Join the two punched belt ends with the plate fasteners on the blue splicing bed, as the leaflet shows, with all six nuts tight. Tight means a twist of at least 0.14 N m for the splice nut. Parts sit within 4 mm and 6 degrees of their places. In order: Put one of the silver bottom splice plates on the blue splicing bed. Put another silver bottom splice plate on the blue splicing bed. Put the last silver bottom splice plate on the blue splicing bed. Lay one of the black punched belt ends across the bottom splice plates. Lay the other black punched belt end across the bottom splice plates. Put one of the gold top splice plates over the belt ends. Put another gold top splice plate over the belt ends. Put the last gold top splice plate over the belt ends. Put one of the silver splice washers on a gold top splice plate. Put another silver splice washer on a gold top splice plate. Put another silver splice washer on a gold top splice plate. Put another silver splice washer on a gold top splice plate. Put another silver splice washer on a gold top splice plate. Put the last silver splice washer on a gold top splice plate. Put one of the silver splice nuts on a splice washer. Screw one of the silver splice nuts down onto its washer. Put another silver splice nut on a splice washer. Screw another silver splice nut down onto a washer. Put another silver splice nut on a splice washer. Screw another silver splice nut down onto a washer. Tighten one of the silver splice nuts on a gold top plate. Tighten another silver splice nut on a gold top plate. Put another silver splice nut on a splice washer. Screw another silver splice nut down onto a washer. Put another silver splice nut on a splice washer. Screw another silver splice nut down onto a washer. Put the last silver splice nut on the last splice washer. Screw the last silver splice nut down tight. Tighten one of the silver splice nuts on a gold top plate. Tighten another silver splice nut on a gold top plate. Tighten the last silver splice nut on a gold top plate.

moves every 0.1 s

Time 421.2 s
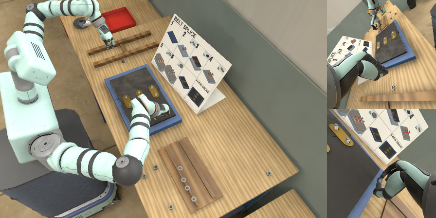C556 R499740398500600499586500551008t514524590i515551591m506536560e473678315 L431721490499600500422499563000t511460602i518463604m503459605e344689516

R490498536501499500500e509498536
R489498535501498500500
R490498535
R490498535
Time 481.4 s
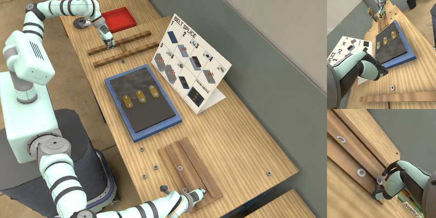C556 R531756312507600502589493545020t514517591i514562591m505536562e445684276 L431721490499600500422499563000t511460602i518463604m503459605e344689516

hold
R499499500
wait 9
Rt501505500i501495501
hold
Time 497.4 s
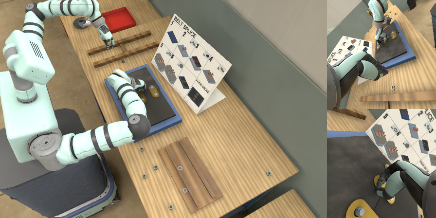C556 R470748439500600500582500557003t514526590i515547592m505536560e477690356 L431721491499600500422499563000t511460602i518463604m503459605e344689516

hold
Rt500502500
hold
hold
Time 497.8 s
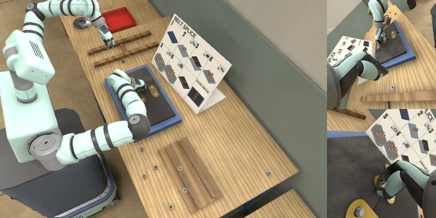C556 R470748439500600500582500557002t514527591i515547592m505536560e477690356 L431721491499600500422499563000t511460602i518463604m503459605e344689516

Ri500498499
hold
hold
hold
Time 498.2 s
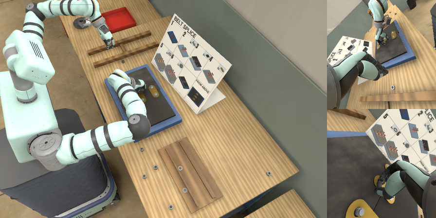C556 R470748439500600500582500557002t514527591i515547592m505536560e477690356 L431721491499600500422499563000t511460602i518463604m503459605e344689516

hold
hold
hold
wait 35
Ri500499500
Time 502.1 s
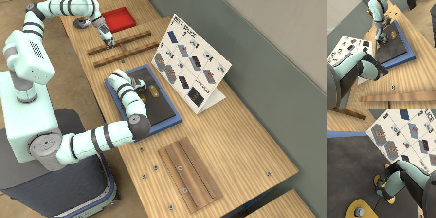C556 R470748439500600500582500557002t514527591i515547592m505536560e477690356 L431721491499600500422499563000t511460602i518463604m503459605e344689516

Rt500501500
Rt500499500i500500499
Ri500501500
Rt500498500i500502500
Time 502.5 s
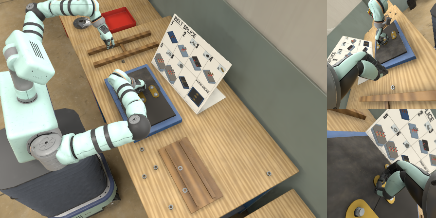C556 R470748439500600500582500557003t514526591i515548592m505536560e477690356 L431721491499600500422499563000t511460602i518463604m503459605e344689516

Rt500497500i500503500
Rt500496500i500504500
Rt499492501i498511500m500500501
Rt499491501i498512500
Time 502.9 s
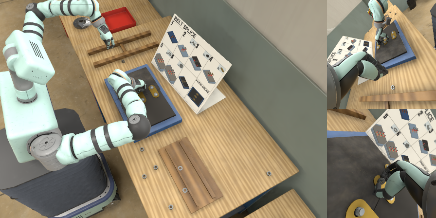C556 R470748439500600500582500557013t514520591i515555592m505536561e477690356 L431721491499600500422499563000t511460602i518463604m503459605e344689516

Rt499495500m500500502
hold
Rt500500499
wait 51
R500496499
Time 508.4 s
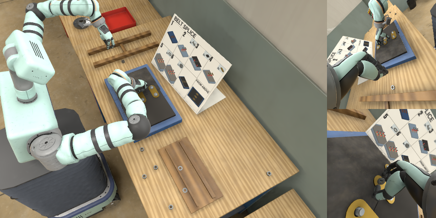C556 R470748439500600500582500557020t513517590i514562592m505536562e477690356 L431721491499600500422499563000t511460602i518463604m503459605e344689516

R500494499500499500500
R500493499500495500500
R501493500500491500500
R502493502500489500500
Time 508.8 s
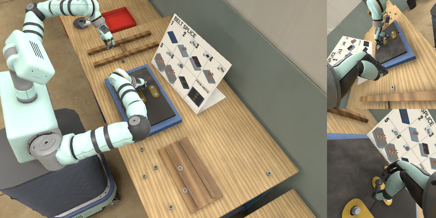C556 R471746439500600500578500563020t513517590i514562592m505536562e478690354 L431721491499600500422499563000t511460602i518463604m503459605e344689516

R503494503500489500500
R504497504
R503498503500498500500
R502498502
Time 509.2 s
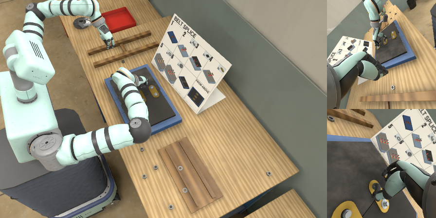C556 R473745441500600499571501570020t513517590i514562592m505536562e478691354 L431721491499600500422499563000t511460602i518463604m503459605e344689516

R502498502
R502498501
R502499500
hold
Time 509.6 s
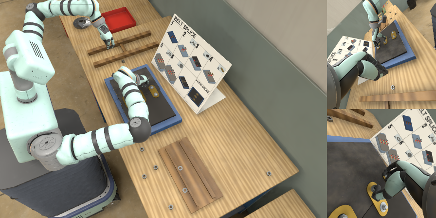C556 R474745442500600499571501570020t513517590i514562592m505536562e478691354 L431721491499600500422499563000t511460602i518463604m503459605e344689516

hold
R499498499
hold
hold
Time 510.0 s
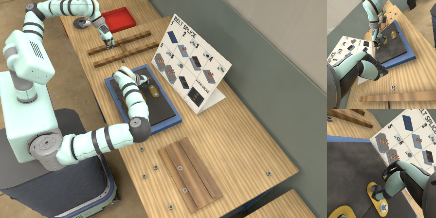C556 R474745443500600499571501570020t513517590i514562592m505536562e478691354 L431721491499600500422499563000t511460602i518463604m503459605e344689516

hold
hold
R500499499
R500499500
R501499500
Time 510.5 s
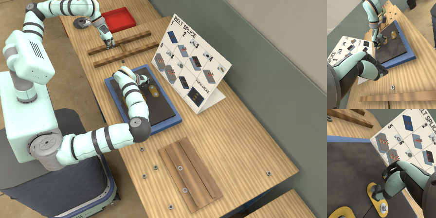C556 R474745443500600499571501570020t513517590i514562592m505536562e478691354 L431721491499600500422499563000t511460602i518463604m503459605e344689516

hold
hold
R500498499
hold
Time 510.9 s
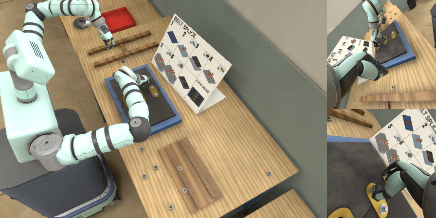C556 R474745443500600499571501570020t513517590i514562592m505536562e478692354 L431721491499600500422499563000t511460602i518463604m503459605e344689516

hold
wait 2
R500499499
R500499500
R500499500
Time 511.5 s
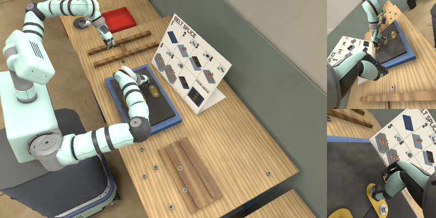C556 R475745443500600499571501570020t513517590i514562592m505536562e478692355 L431721491499600500422499563000t511460602i518463604m503459605e344689516

R501499500
hold
hold
hold
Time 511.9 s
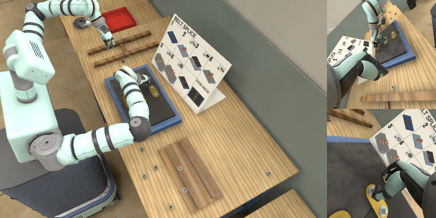C556 R475745444500600499571501570020t513517590i514562592m505536562e478692355 L431721491499600500422499563000t511460602i518463604m503459605e344689516

hold
R500499499
R500500500
R500500500
hold
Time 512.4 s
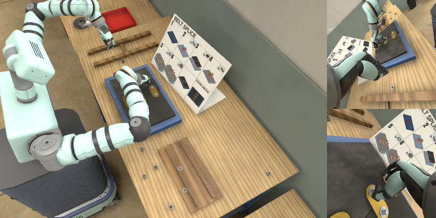C556 R475746444500600499571501570020t513517590i514562592m505536562e478692355 L431721491499600500422499563000t511460602i518463604m503459605e344689516

R500499499
hold
hold
hold
hold
hold
hold
hold
Rt501500501
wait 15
Rt500500499
hold
R499495499501499500500
R500488499501497499500
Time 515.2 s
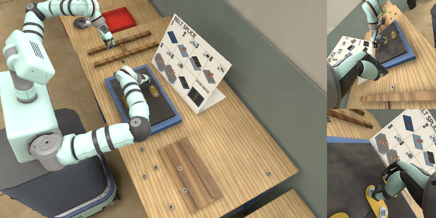C556 R475745444500600500571500571019t514517590i514562592m505536562e478692355 L431721491499600500422499563000t511460602i518463604m503459605e344689516

R501482496500495499500t500500501
R502478491500493500500
R506481483501490500500
R511489472501489500500
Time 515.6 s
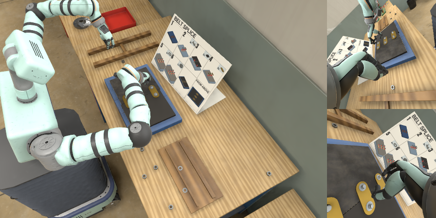C556 R478737439501600501560499580020t514517591i514562592m505536562e479689349 L431721491499600500422499563000t511460602i518463604m503459605e344689516

R514496463500488500500
R516499457500486500500
R517501455501486501500
R518503455501486501500
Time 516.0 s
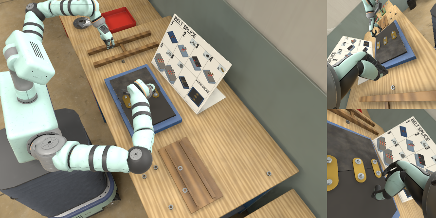C556 R485738421500600502543498590020t514517591i514562592m505536562e479692327 L431721491499600500422499563000t511460602i518463604m503459605e344689516

R519504455500486500500
R519503455500486500500
R519502454500486500500
R519501454500486500500
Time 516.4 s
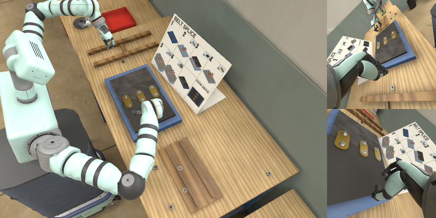C556 R494739401501600503522497597020t514517591i514562592m505536562e474695307 L431721490499600500422499563000t511460602i518463604m503459605e344689516

R519501454500486501500
R519502454500486501500
R519502454501486500500
R519503454501486500500e490501485
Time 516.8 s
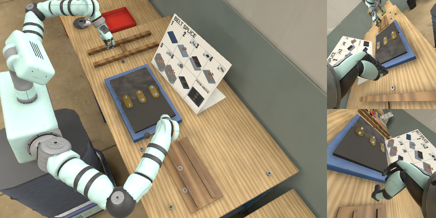C556 R503740381500600504501496600020t514517591i514562592m505536562e467696295 L431721490499600500422499563000t511460602i518463604m503459605e344689516

R518503454500486500500
R517501454500486500500
R518501455500485501500
R519502455500485501500
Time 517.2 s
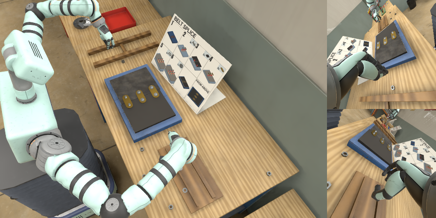C556 R511741361499600506479494598020t514517591i514562592m505536562e464696290 L431721490499600500422499563000t511460602i518463604m503459605e344688516

R518504456500486500500
R517507459499487500500
R513513468499489500500
R507522481499491500500
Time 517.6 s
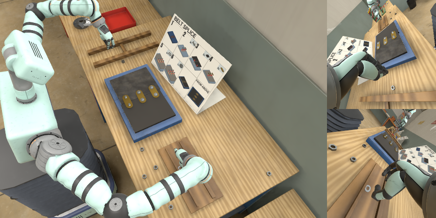C556 R518746345498600506461494592020t514517591i514562592m505536562e465700291 L431721490499600500422499563000t511460602i518463604m503459605e344688516

R503525491499493500500e507520508
R501523498499496500500e506521507
R499517501499498500500e504517506
R498510501
